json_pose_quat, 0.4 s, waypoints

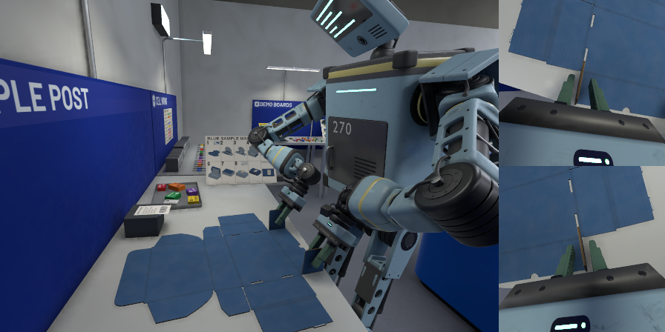R 285 -106 44, 58 -1 -81, -1 -100 0, 28. L 291 144 46, 58 -2 -81, -2 -100 2, 28. Base. Camera 658 644 460, -31 -92 -25, -95 32 3
{"right": {"position": [0.285, -0.106, 0.044], "rotation": [0.003, 0.952, -0.005, 0.305], "gripper": 0.028}, "left": {"position": [0.291, 0.144, 0.046], "rotation": [0.010, 0.952, -0.005, 0.305], "gripper": 0.028}, "base": [0.000, 0.000, 0.000]}

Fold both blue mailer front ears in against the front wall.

{"right": {"position": [0.289, -0.106, 0.044], "gripper": 0.000}, "left": {"position": [0.295, 0.143, 0.046], "rotation": [0.010, 0.952, -0.008, 0.305], "gripper": 0.000}}
